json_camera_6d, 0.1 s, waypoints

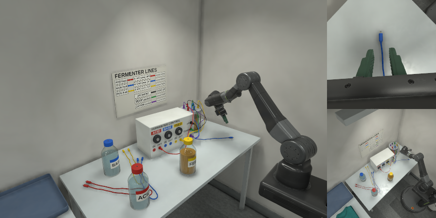R 489 93 1546, 47 83 31, 4 33 -94, 27. Base. Camera 1537, -3 -94 -33
{"arm": {"position": [0.489, 0.093, 1.546], "rotation": [0.883, -0.455, -0.119, 0.040, 0.326, -0.945], "gripper": 0.027}, "base": [0.000, 0.000, 0.000]}

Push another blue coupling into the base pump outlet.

{"arm": {"position": [0.526, 0.143, 1.568], "rotation": [0.781, -0.593, -0.195, 0.013, 0.329, -0.944], "gripper": 0.027}, "base": [0.000, 0.000, -0.001]}
